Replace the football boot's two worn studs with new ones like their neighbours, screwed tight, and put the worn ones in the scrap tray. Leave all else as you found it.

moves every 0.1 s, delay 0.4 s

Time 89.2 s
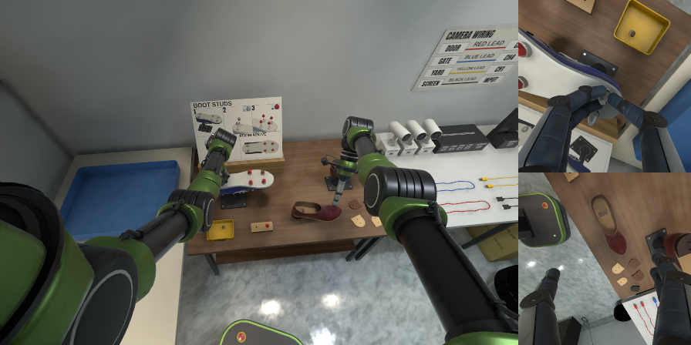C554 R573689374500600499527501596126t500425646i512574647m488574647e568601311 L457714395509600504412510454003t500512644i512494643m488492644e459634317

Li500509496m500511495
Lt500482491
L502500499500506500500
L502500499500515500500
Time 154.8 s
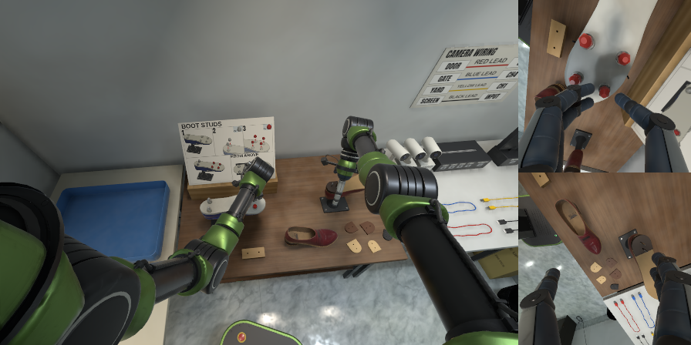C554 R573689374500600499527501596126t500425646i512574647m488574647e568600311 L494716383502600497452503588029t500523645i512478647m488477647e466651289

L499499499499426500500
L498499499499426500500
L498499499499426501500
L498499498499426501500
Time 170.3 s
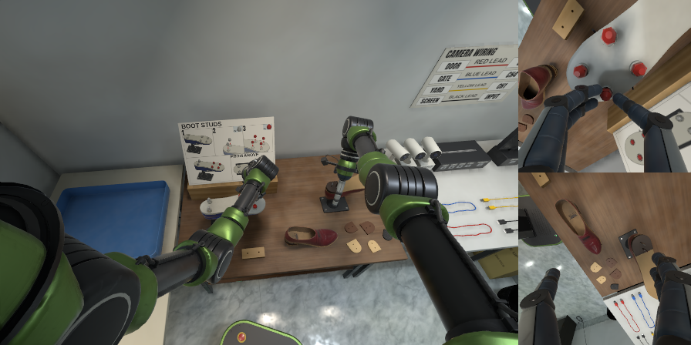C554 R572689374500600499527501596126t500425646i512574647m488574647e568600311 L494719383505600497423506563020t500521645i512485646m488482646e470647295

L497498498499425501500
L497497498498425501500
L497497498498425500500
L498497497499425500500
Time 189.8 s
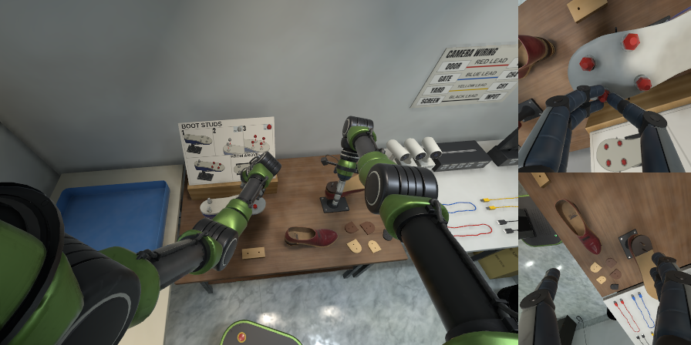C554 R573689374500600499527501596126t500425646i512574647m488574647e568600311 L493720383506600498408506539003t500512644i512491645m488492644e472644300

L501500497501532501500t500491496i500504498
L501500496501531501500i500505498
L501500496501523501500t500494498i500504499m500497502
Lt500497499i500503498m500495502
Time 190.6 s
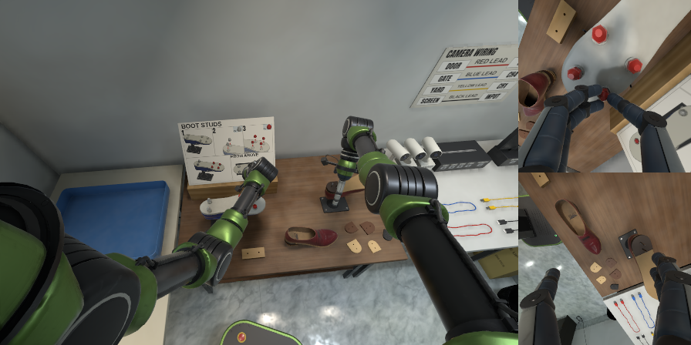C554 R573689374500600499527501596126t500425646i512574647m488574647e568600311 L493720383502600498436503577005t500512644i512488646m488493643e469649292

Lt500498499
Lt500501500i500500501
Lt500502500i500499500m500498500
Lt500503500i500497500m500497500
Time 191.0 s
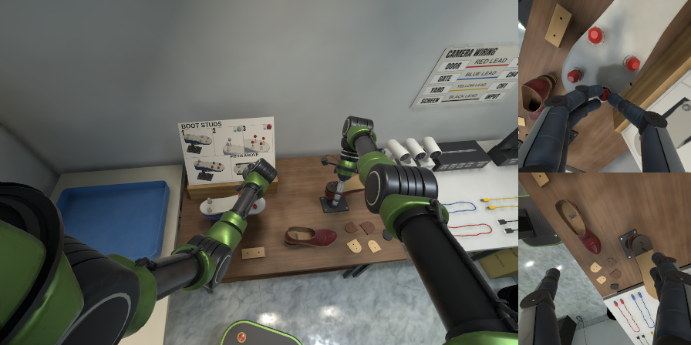C554 R573689374500600499527501596126t500425646i512574647m488574647e568600311 L494720383502600498442503581007t500513644i512489645m488489645e468649291

Lt500503500i500495500m500495500
Lt500507500i500492500m500493500
Lt500508501i500492501m500493501
Lt500507501i500494501m500494501
Lt500503501i500496501
hold
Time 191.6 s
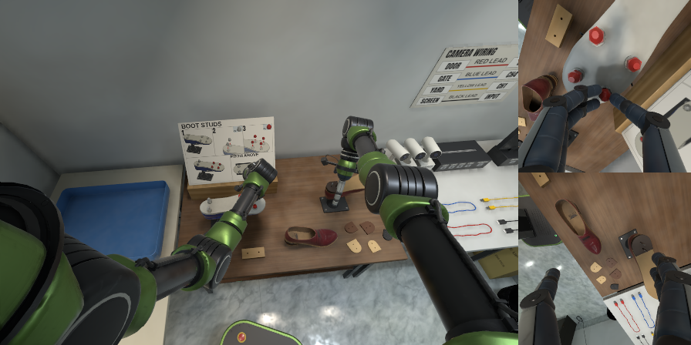C554 R572689374500600499527501596126t500425646i512574647m488574647e568600311 L494720383502600498442503581013t500516644i512487645m488486645e468650291

L500498499t500499500
L500497499
hold
hold
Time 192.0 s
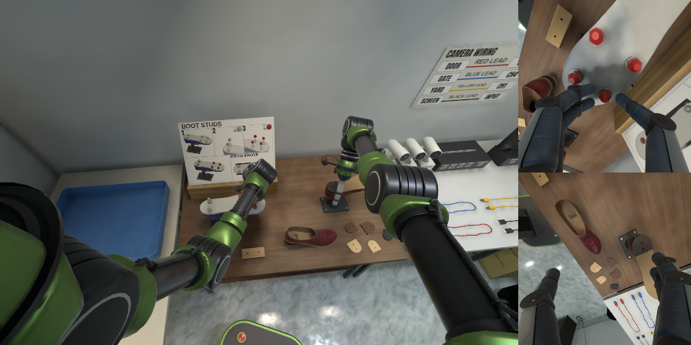C554 R572689374500600499527501596126t500425646i512574647m488574647e568600311 L493720383502600498442503581029t500524645i512478646m488479646e468650291

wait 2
L500485497t500504500i500495500m500495500
L499470492
L493462474
L486463453
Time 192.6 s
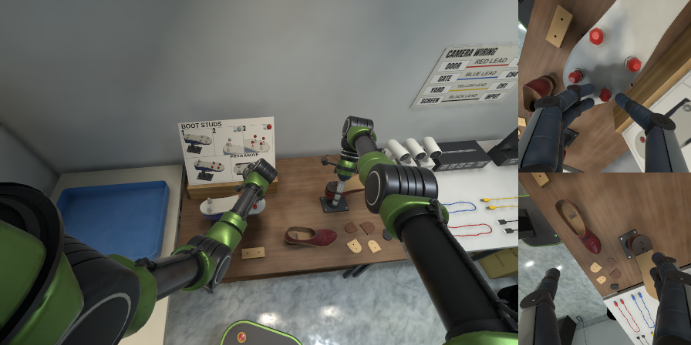C554 R572689374500600499527501596126t500425646i512574647m488574647e568600311 L494720383502600498442503581028t500524645i512478646m488478646e468650291

L478471435501501501500
L474478426
L473484426501500501500
L475488432
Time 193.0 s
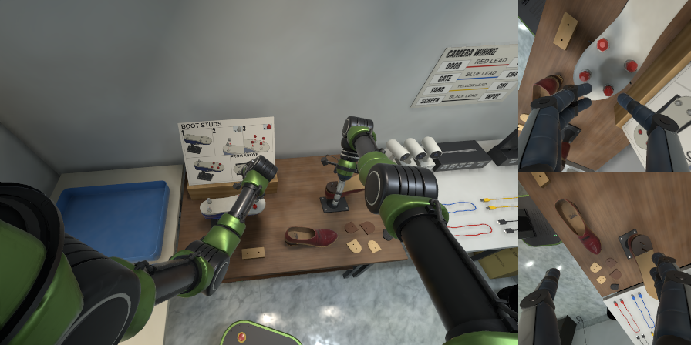C554 R572689374500600499527501596126t500425646i512574647m488574647e568600311 L492711378502600498442503581037t500527645i512474646m488474646e467651287

L480490443500500501500
L485492456
L491495472
hold
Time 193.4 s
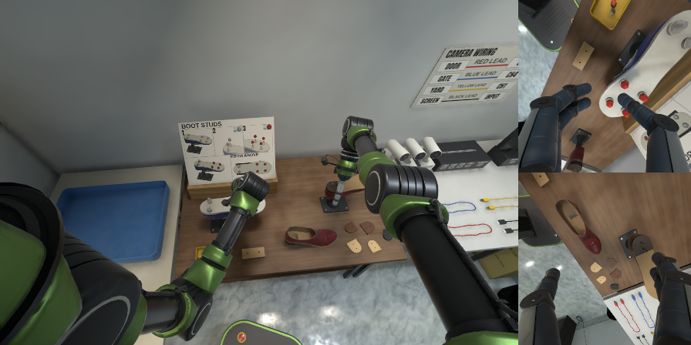C554 R572689374500600499527501596126t500425646i512574647m488574647e568600311 L486704359501600500442501582037t500527645i512473646m488473646e458658267

hold
L499499497
hold
hold
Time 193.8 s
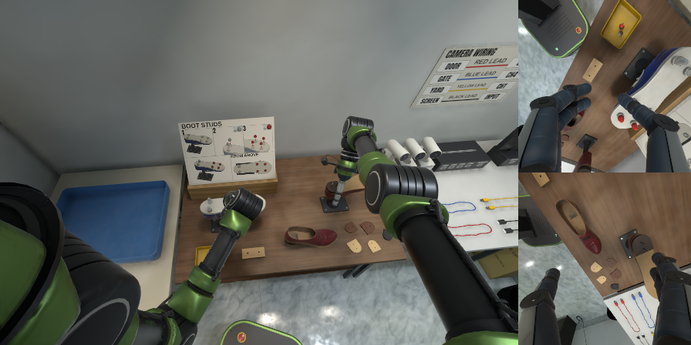C554 R573689374500600499527501596126t500425646i512574647m488574647e568600311 L481702343501600500442500582037t500527645i512473646m488473646e451659253

hold
hold
hold
hold
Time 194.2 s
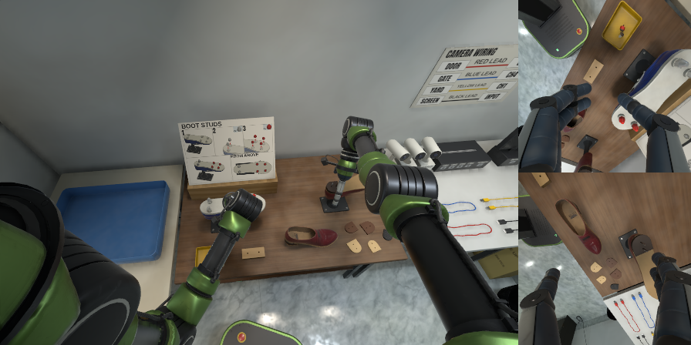C554 R573689374500600499527501596126t500425646i512574647m488574647e568600311 L480702342500600500442500582037t500527645i512473646m488473646e451659252

hold
hold
hold
hold
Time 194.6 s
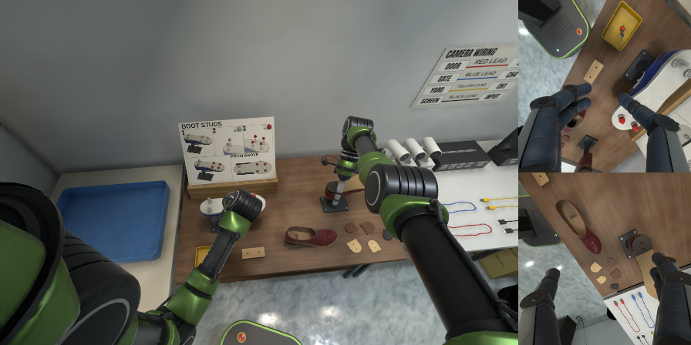C554 R573689374500600499527501596126t500425646i512574647m488574647e568600311 L480702342500600500442500582037t500527645i512473646m488473646e451659252

done
